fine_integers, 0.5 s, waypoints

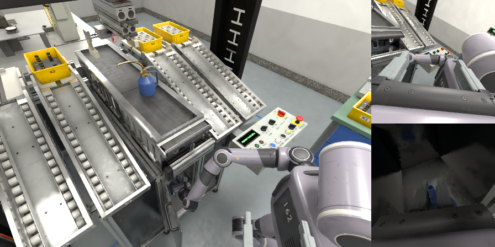R 563 -328 569, 47 -81 -35, -86 -50 -1, 18. L 294 75 1156, -15 -98 -13, -98 13 17, 94. Camera 473 218 1568, 5 -71 -70, -99 -10 2
56258,-32820,56899,19086,-11049,13249,1786,29431,7470,115611,12794,-12489,9160,9400

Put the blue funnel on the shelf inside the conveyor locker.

62419,-39091,54579,20375,-9282,14220,980,29421,7448,115607,12790,-12492,9157,9400
